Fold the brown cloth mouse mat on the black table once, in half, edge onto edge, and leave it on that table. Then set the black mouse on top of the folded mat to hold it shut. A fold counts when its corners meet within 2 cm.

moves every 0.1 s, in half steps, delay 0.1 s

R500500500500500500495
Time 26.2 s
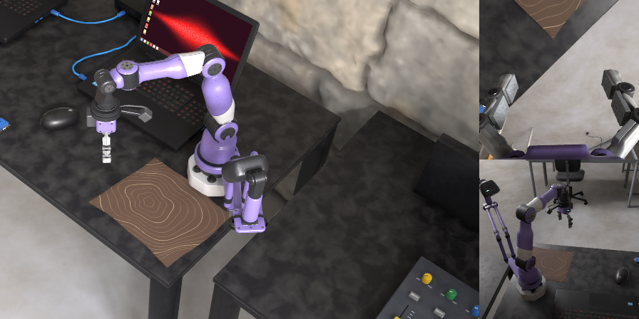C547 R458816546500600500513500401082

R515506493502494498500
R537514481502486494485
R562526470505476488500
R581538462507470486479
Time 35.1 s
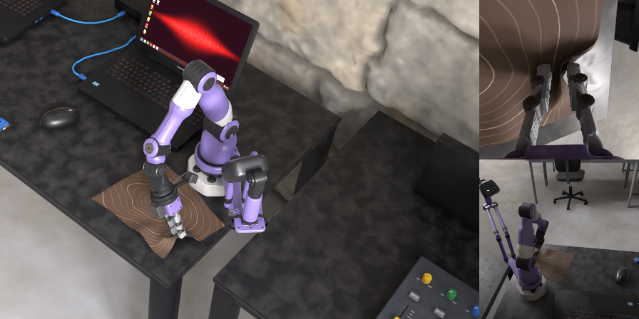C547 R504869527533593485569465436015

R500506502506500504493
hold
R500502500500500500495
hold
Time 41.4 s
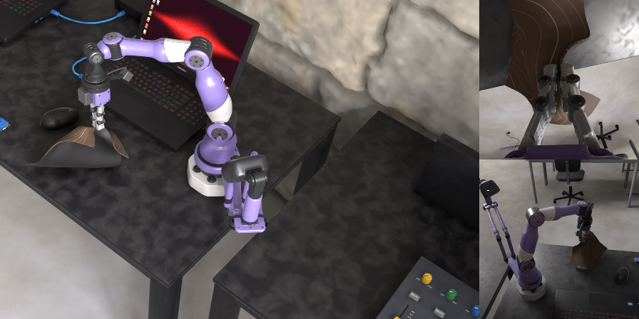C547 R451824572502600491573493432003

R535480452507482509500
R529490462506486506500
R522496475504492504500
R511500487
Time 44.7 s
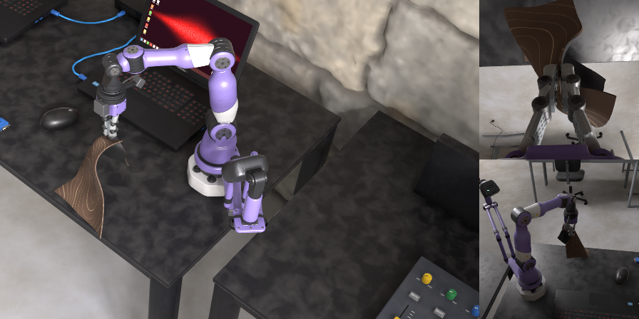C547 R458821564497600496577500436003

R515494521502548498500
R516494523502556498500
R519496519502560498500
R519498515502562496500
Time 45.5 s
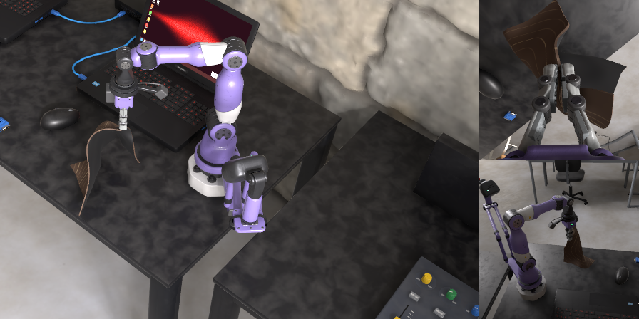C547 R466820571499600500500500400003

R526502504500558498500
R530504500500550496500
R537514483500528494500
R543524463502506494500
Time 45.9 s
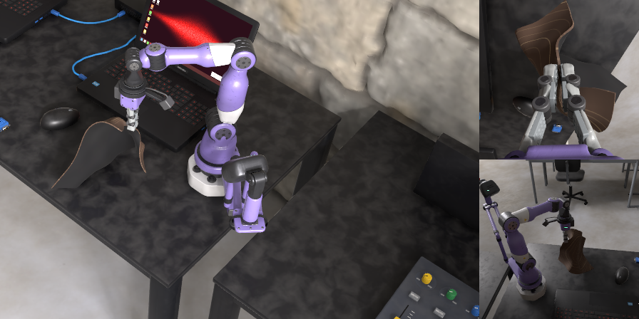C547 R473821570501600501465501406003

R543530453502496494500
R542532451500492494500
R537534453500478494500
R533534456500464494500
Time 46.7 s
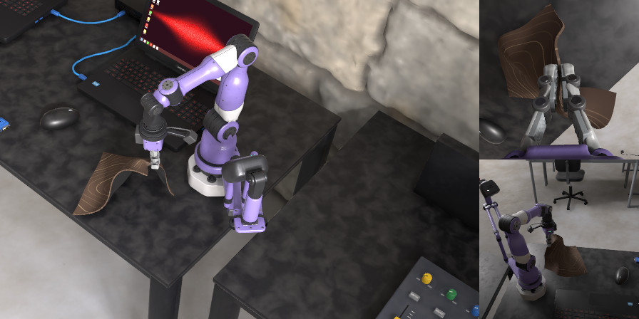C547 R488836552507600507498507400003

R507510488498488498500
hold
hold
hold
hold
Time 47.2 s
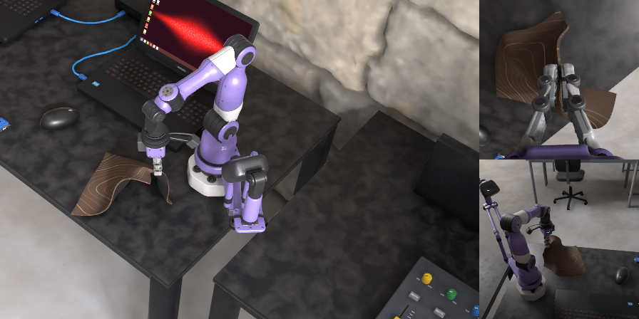C547 R489837551508599506503506400003

R492500497500510500500
R484502493502524502500
R481506487504534502500
R483512483504536502500
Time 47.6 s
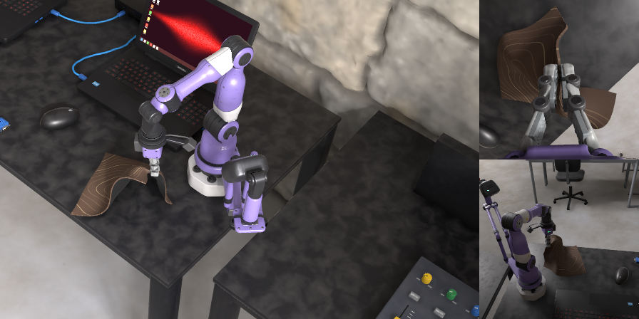C547 R486838549508599506487508401003

R487522481502524502500
R494530477502510500500
R498536478502500500500
R499540480500494500500
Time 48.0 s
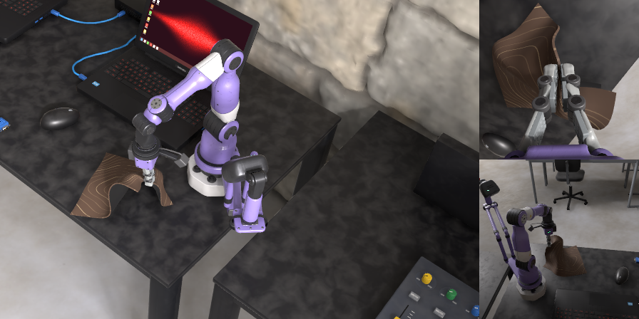C547 R484844544508599508477510403003

R503540480498484498500
R507538482498476498500
R511536485498474498500
R513532487498476498500
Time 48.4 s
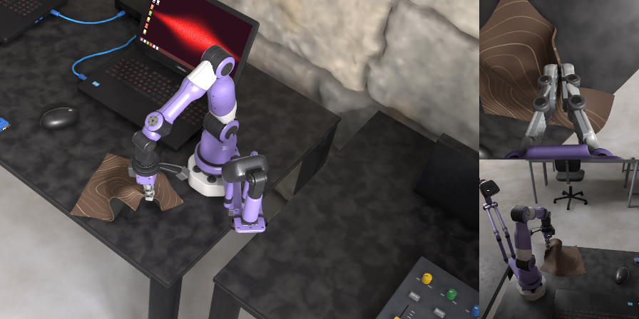C547 R486853540509599509492509401003

R511524491498480500500
R508518495498486500500
hold
R502502498500498500500
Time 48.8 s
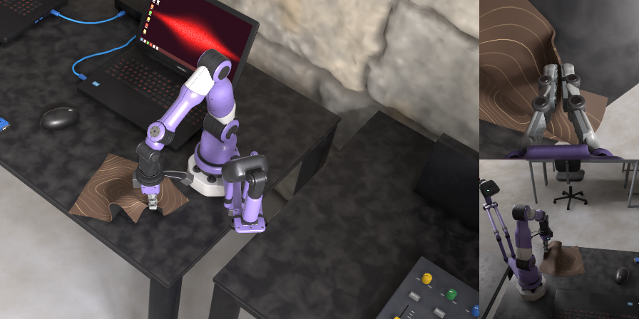C547 R487857539508599509502508400003

hold
R500500500
hold
R500500500500498500500
R507498492500488500500
R513496483498476498500
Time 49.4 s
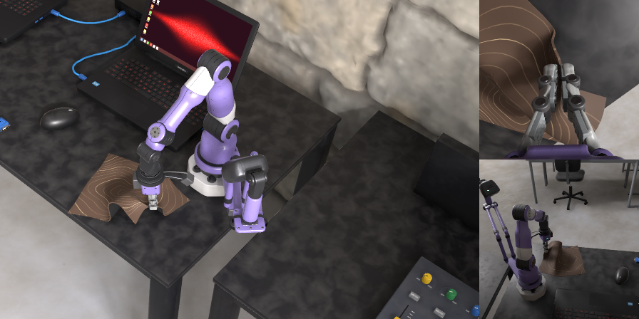C547 R488857539508599509504509400003

R520496477498466498500
R526498474498458498500
R532500472498456496500
R534504472498458496500
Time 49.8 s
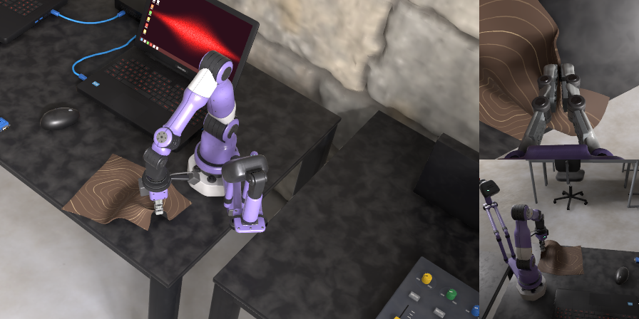C547 R493856533506599510532508405003

R532512474498458498500
R528518478496458498500
R517522487496464496500
R506526496498472496500
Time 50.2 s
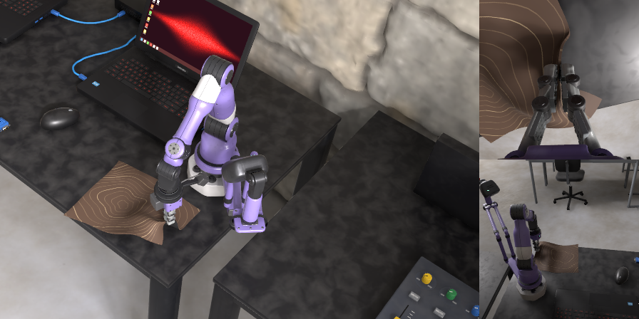C547 R499860528505599511560506420003

R502524500500480498500
R500518500498488500500
R500510500
hold
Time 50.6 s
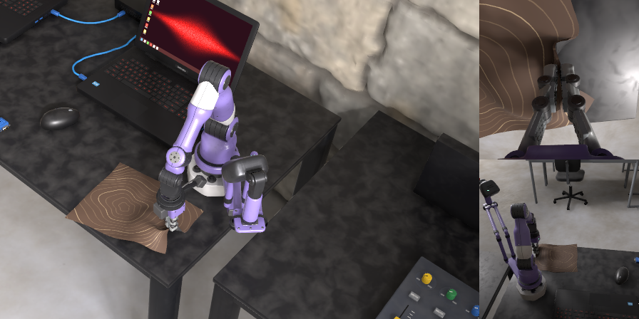C547 R500864528505599511570504429003

hold
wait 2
R500500500500498500540
R500500500500498500540
R500500500500500500540
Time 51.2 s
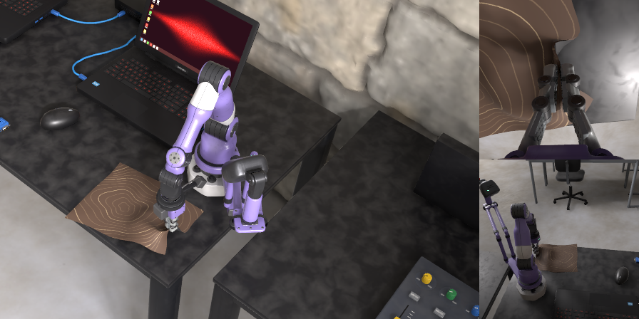C547 R500864528505599510570504429003

R500500500500500500540
R500500500500500500540
R500500500500500500540
R500500500500500500529
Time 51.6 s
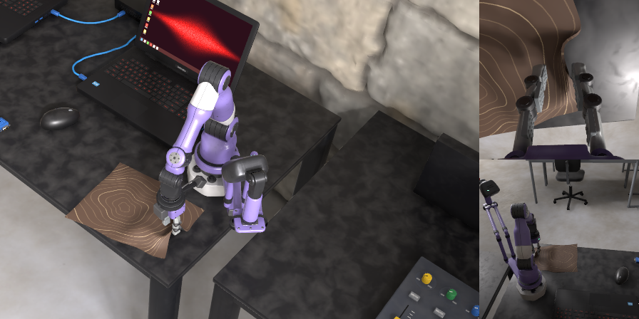C547 R500864528505599510570504429043

hold
hold
hold
R500496500
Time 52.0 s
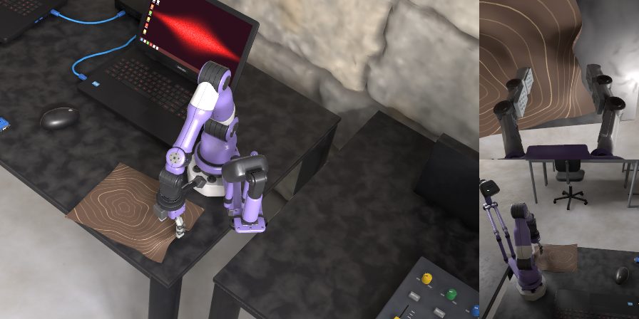C547 R500864528505599510570504429055

R500482500
R498466500
R491458507498496500500
R482458521494492502500
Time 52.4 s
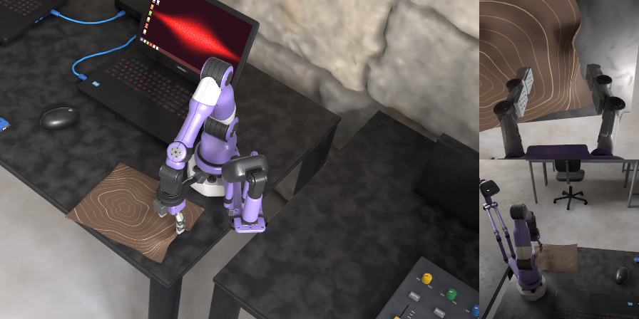C547 R499858529505599510571503430055

R465472542492488503500
R447490562492486503500
R439500574492486505500
R434504576492488505500
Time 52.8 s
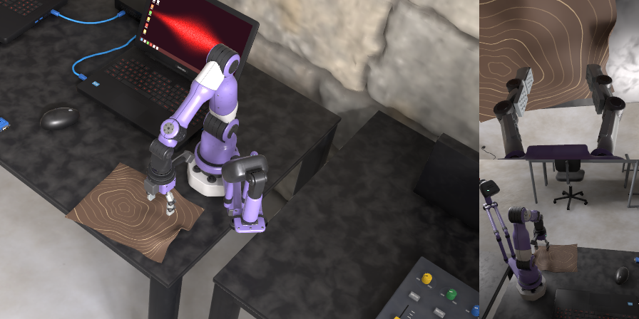C547 R489854541502600502577500437055

R435510574496490504500
R437520570500492502500
R442532560500494502500
R448540552502494502500
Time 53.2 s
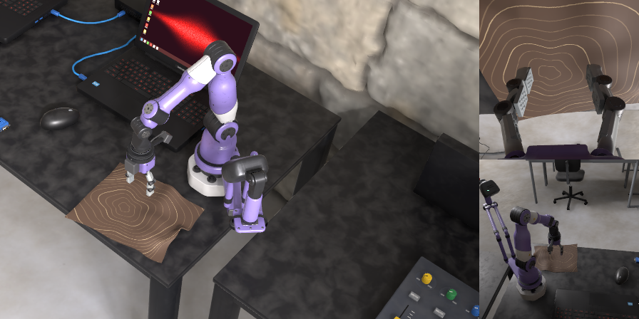C547 R475858556501600499581499442055

R459546539
R470550526502498502500
R481542515
R491530507
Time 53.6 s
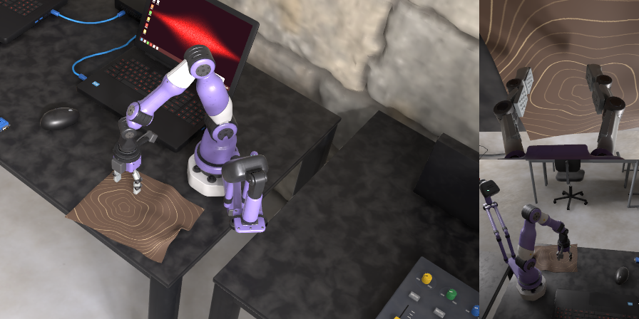C547 R468868562500600500583500444055

R498520504
R498512504
R491506513
R484502527500502500500
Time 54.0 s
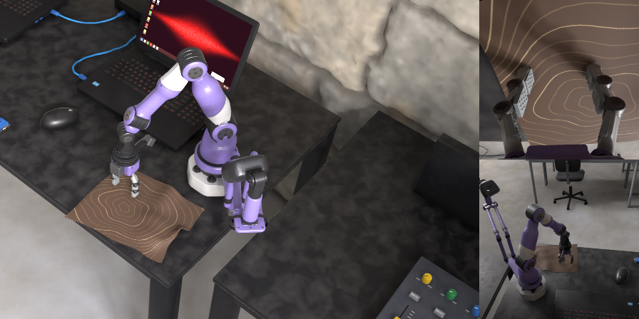C547 R467871563500600500582500443055

R477502538500504500500
R473502546500506500500
R471502548500506500500
R470502550500506500500
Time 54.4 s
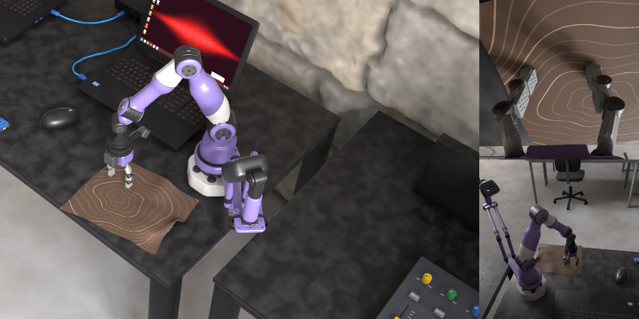C547 R461871573500600500580500440054

R470502550502506500500
R471502546502506500500
R477502538
R484502529500502500500
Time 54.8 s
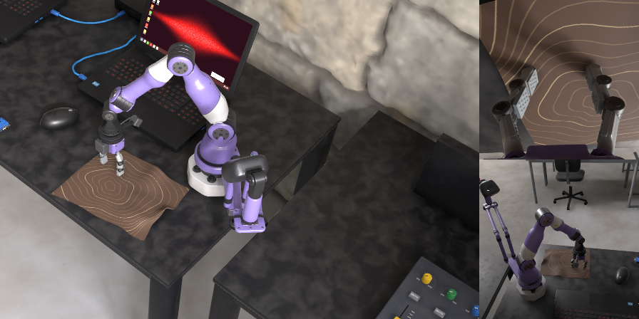C547 R455871582500600500578499437054

R491502515
hold
hold
hold
R502480498502500502497
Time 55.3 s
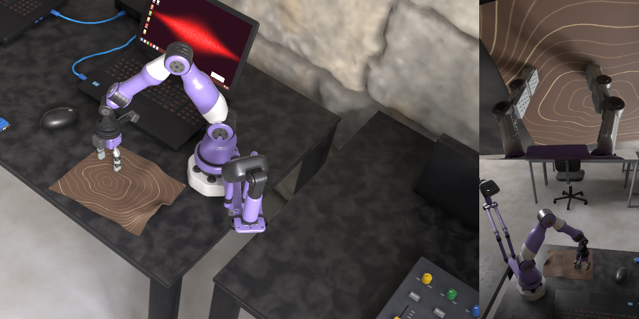C547 R454871585500600500578499437054

R506460494500496502494
R515456483500472500495
R524460472500446498493
R537466457500434498500
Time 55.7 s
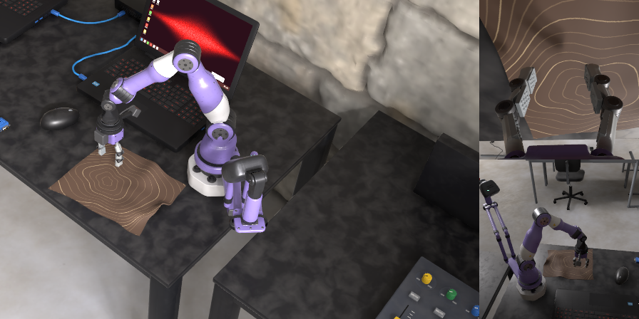C547 R456863582500600500586500449049

R546474445500430500497
R550482441500428500500
R554488440500426498500
R559496438498426498500
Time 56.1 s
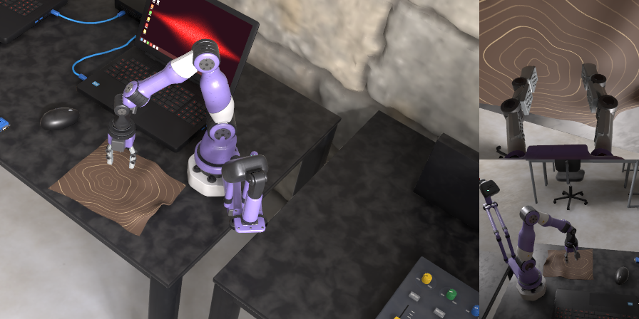C547 R466858570499600501600501500046

R565504438498428498500
R570508441498430498500
R570512441498432498500
R564516448498430498500
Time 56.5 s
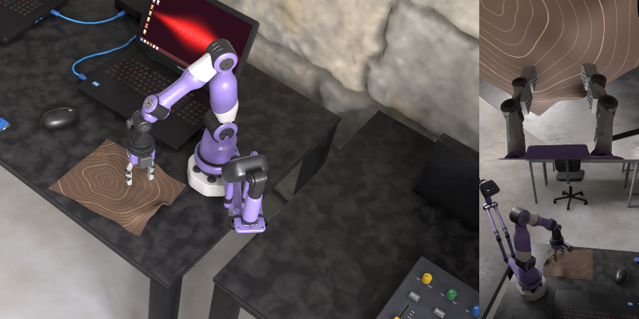C547 R481859557500600501585500552046

R551522460498432500500
R530534476498450500500
R513542491500472498500
R504538498500488498500
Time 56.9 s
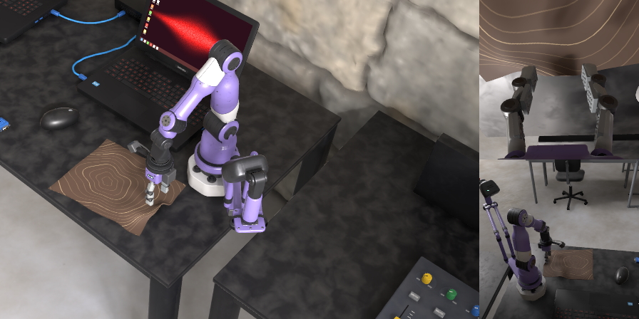C547 R490865550499600500556500583046

R502528500
R500520500
R498512498498502500505
R498506498
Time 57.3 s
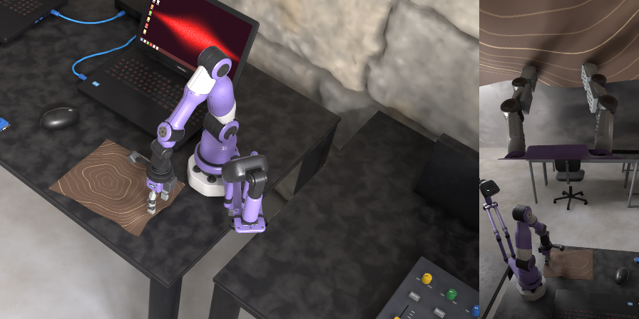C547 R490871550500600500553500585047

R498506496500500500509
R496508494
R496508494500500500514
R496506496
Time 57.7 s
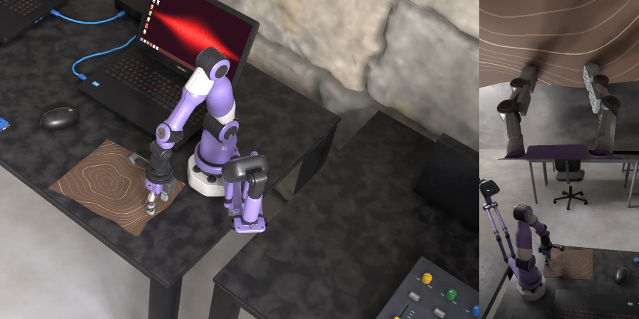C547 R490871549500600500554500584059

R496506496500500500505
R496506496
R498504496500500502503
R496506494
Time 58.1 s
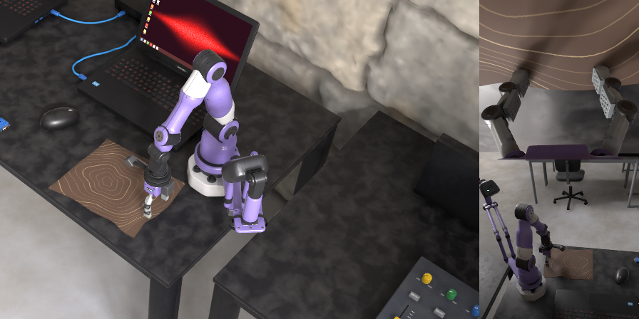C547 R489872548500600500554499584069

R496506496500500500504
R496506496498500500500
R498506496
hold
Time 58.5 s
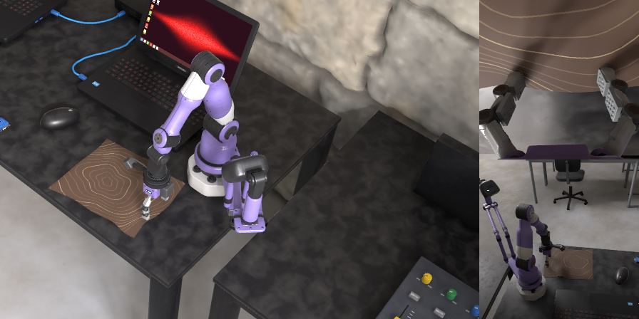C547 R489873548500600500554499584075

R498502498
R500492498
R500480500
R500470500
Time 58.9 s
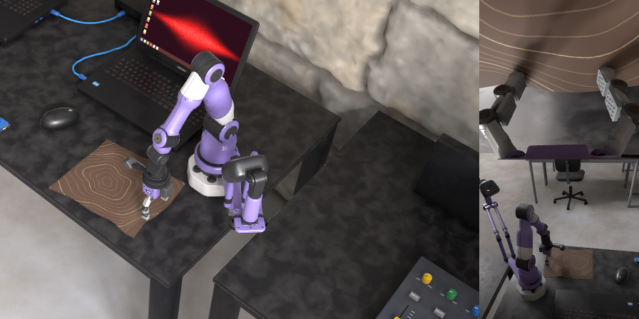C547 R488872547500600500553500585074

R500466500
R500468500
R500476500
R500488500
